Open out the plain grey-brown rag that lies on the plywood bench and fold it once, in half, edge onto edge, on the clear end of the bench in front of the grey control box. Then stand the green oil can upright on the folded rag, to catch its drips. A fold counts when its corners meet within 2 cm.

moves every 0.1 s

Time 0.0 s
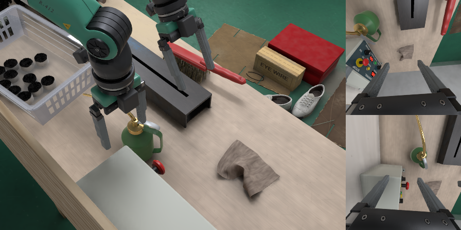C552 R474659368500600500573500569080e433555381 L512658404533588465573500569080e454576465

hold
R511499493497499495500 L503499500500501498500
R528496483493497486494 L508496499501502495495
R543488469486493478500 L518492499502504490500
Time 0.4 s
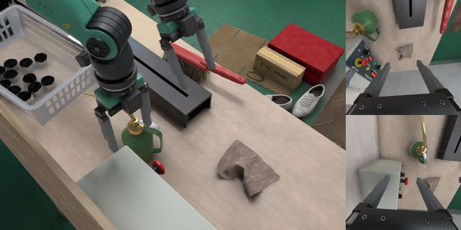C552 R480658365509599495571497570074e432556381 L514657404535587465574497568075e454576465

R550479456480489473492 L527487498504506485493
R549468444473485474500 L538479497505509478500
R544460434467482476493 L547471495507512472493
R536454430462480482500 L552463493508514468500
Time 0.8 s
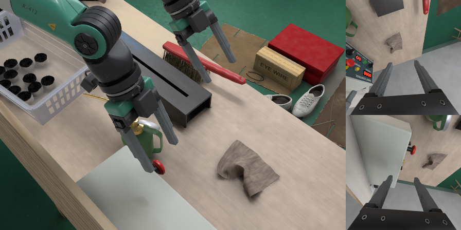C552 R495648345539587470557503582061e422563383 L527650403553577465577474558061e455576464

R528452429460479487493 L553456491510516465493
R522449433458478492500 L551451489511517464500
R517448438458477495492 L546448487512518463494
R514447447457477498500 L540448485513519464500
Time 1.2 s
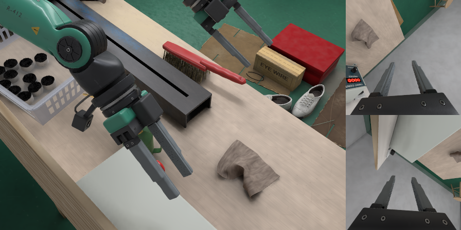C552 R502631323557562446536540584046e418565380 L544633398573554459568436537048e457576462

R511446455457477500493 L533449483515519465492
R510448464457477502500 L526451481516520466500
R508450473458476504493 L520454479517520467494
R506455482458476507500 L512459477518521468500
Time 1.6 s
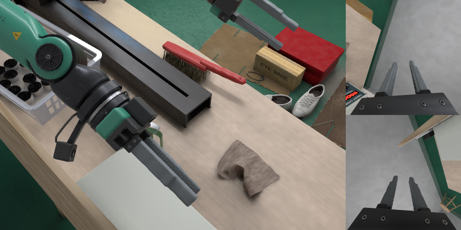C552 R506613310572535440512578561032e414566377 L552617391580532448542409509034e460576461

R504460491459475509496 L507463475519521470496
R503467500459475511500 L500469473521522471500
R502474508460475513500 L494475472522523472500
R500484516461474515500 L488484471523524474500
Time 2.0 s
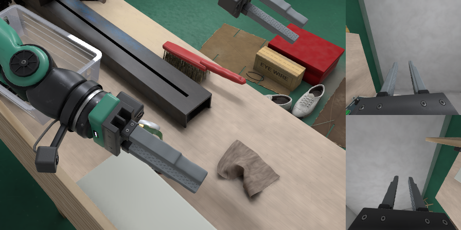C552 R507603310585520451486598517028e410568376 L552607382573519434506402479030e462576459

R500492522463473517500 L483491469524525475500
R498501528464472518500 L477499468526526477500
R497509534464472520500 L472506468527527477500
R494517539465471521500 L467514469527528478500
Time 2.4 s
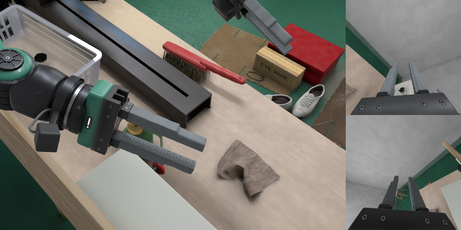C552 R507603320593524471467588467028e406569376 L544607371555522420468417455030e464575458

R491524543466469523500 L463520471528529479500
R487531545468468524500 L458526473529529480500
R482536546469467525500 L455530477530530481500
R477539546470467526500 L453534481530531481500
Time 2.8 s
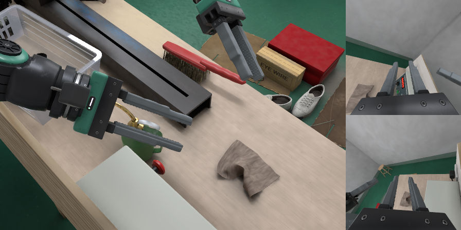C552 R502614336589545493466556425028e403571378 L529616362534540415433446449030e465575455

R472541544470467527500 L452536486531531482500
R467541540472467527500 L453537492530531482500
R463538535474469526500 L456536497529530483500
R464532528478472524500 L463531501526526484500
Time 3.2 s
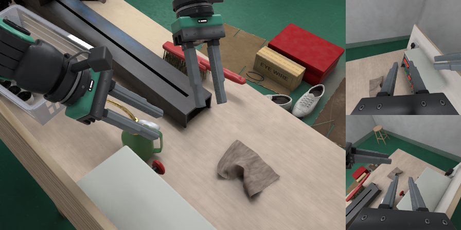C552 R491628350570571504487519403028e400573382 L513629359515563424408480465030e466574452

R467525521481477521500 L470526503523522486500
R473518513486482516500 L478519505518517489500
R480512508490488512500 L486513505513512493500
R487507504494493507500 L492507503507507496500
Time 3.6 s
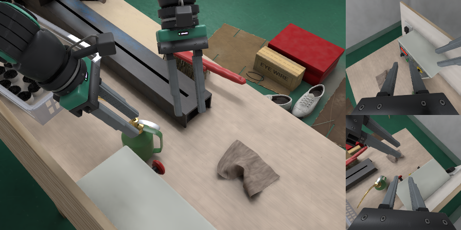C552 R482634354554584504506501400028e399573385 L506635361511576436402499482030e466574450

R494504502497497504500
L499501500501501499500
hold
hold
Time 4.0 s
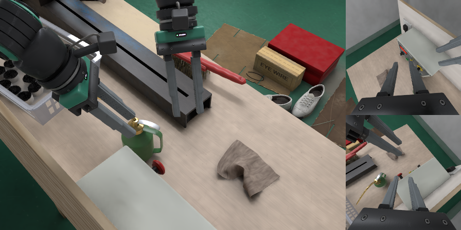C552 R481635355552585504508500400028e399573385 L505636361511577437401500483030e466574449

hold
B500504500
B501514500
B503529500
B504544500
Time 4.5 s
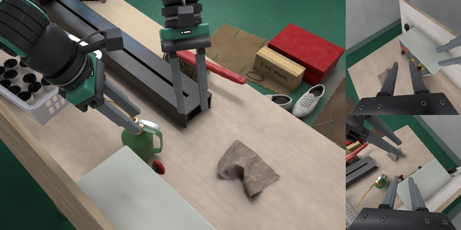C552 R484634358552585504507500400028e403573388 L509636364511577437401500483030e469574452

B505556500
B506563499
B507566499
B506565499
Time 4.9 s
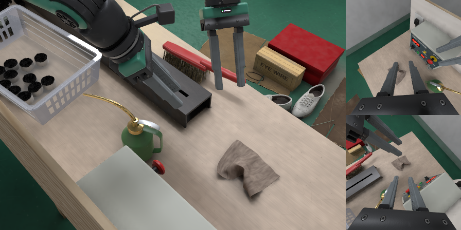C552 R504634372552585504507500400028e421573403 L528636379511577437401500483030e488574467

B505560500
B505551500
B504538500
B502524500
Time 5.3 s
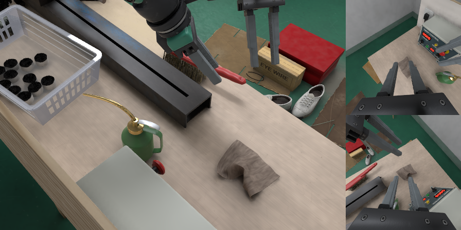C552 R521634386552585504507500400028e438573416 L545636392511577437401500483030e505574480

hold
hold
hold
hold
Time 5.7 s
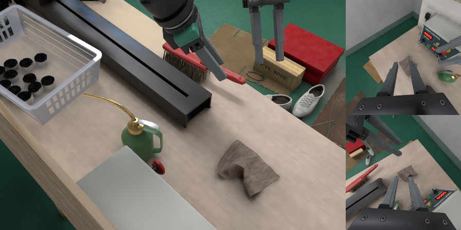C552 R522634387552585504507500400028e440573418 L546636394511577437401500483030e507574482

hold
hold
R500502500 L500502500
R500505500e500505500 L500505500e500505500
R500511500e500511500 L500511500e500511500
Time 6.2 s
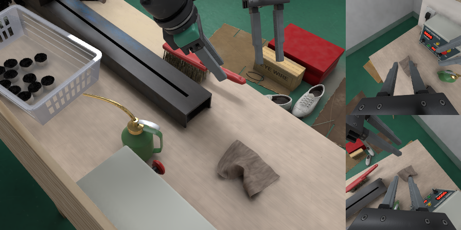C552 R522635387552585504507500400028e440574418 L547636394511577437401500483030e507574482

R500517500e500518500 L500516500e500518500
R500522500e500522500 L500522500e500522500
R500527500e500525500 L500527500e500524500
R500531500e501526500 L500532500e501525499
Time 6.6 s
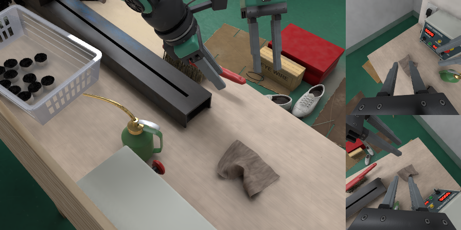C552 R522642387552585504507500400028e440580418 L547643394511577437401500483030e507581482

R500530500e500526500 L500530500e501526499
R500527500e500526500 L500528500e500526500
R500525500e500526500 L500525500e500526500
R500526500e500526500 L500526500e500526500
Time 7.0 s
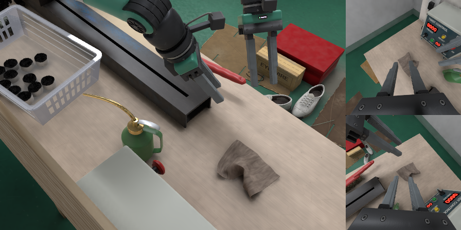C552 R522652387552585504507500400028e440590418 L547653394511577437401500483030e507590481

R500527500e500526500 L500526500e500526500
R500526500e500526500 L500526500e500526500
R500526500e500526500 L500526500e500526500
R500525500e500526500 L500525500e500526500
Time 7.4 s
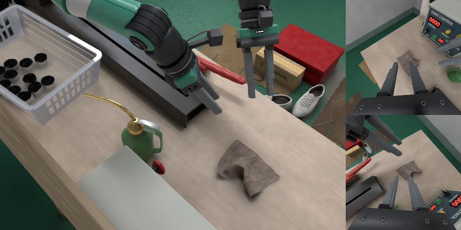C552 R522661387552585504507500400028e440599418 L547663394511577437401500483030e507599481

R500526500e500526500 L500526500e500526500
R500525500e500526500 L500525500e500526500
R500526500e500526500 L500526500e500526500
R500526500e500526500 L500526500e500526500
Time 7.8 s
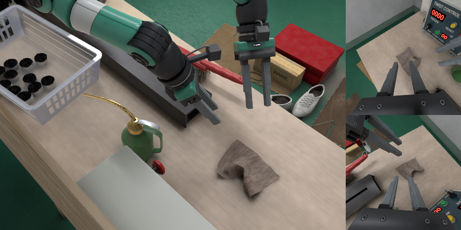C552 R522670387552585504507500400028e440608418 L547671394511577437401500483030e507608481

R500525500e500526500 L500525500e500526500
R500525500e500526500 L500525500e500526500
R500526500e500526500 L500526500e500526500
R500526500e500526500 L500527500e500526500
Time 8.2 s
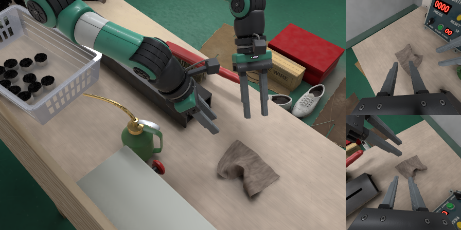C552 R522679387552585504507500400028e440617418 L547680394511577437401500483030e507617481

R500526500e500526500 L500526500e500526500
R500526500e500526500 L500526500e500526500
R500526500e500526500 L500525500e500526500
R500526500e500526500 L500526501e500526500
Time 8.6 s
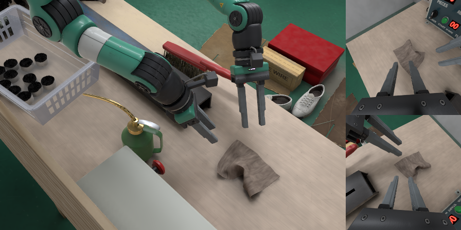C552 R522688387552585504507500400028e440626418 L547690394511577437401500483030e507626481

R500523500e500526500 L500523500e499526501
R500519500e499526501 L500520500e499526502
R500514500e499520501 L500514500e499520501
Re500512500 L500508500e499512501
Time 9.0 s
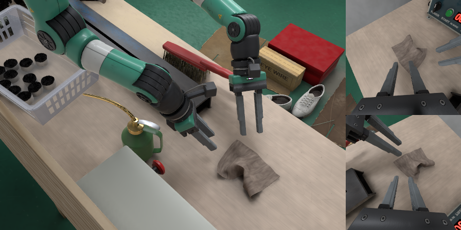C552 R522695387552585504507500400028e440634418 L547697394511577437401500483030e507635482

hold
hold
hold
L502507491
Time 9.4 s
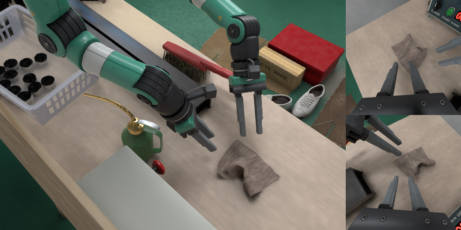C552 R522696387552585504507500400028e440635418 L547697394511577437401500483030e507636482

L504514482
L506521474
L506523473
L504524481
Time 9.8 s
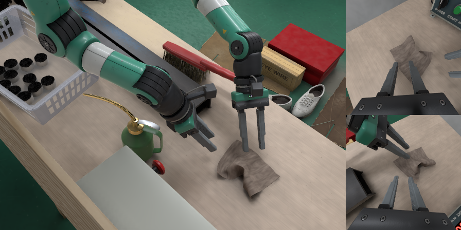C552 R522696387552585504507500400028e440635418 L548704385511577437401500484030e512632473

L502522489
L500519496
L500514499
L500509500
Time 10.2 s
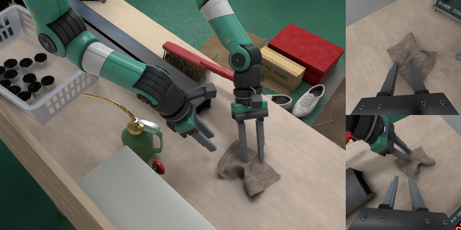C552 R522696387552585504507500400028e440635418 L548711383511577437401500483030e516628466

hold
hold
hold
L499504502501500501490
L498504502501500501490
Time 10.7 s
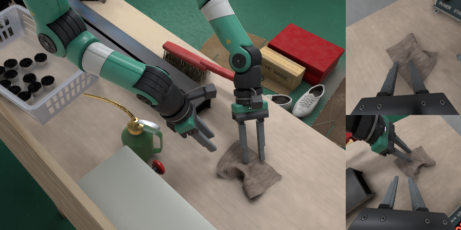C552 R522696387552585504507500400028e440635418 L549711383511576436401500483023e516627465

L498504502501500501490
L496505502501501500490
L495505501
L495505502501501501495
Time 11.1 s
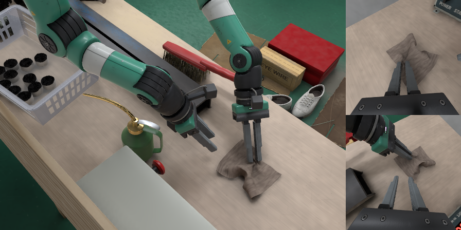C552 R522696387552585504507500400028e440635418 L549711383511576436401501484004e516627465

L494505502501500501495
hold
hold
hold
hold
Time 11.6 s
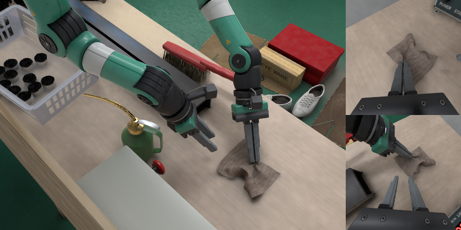C552 R523696387552585504507500400028e440635418 L549711383511576436401501483003e516627465

L496496504
L499488507
L505484512
L512485516
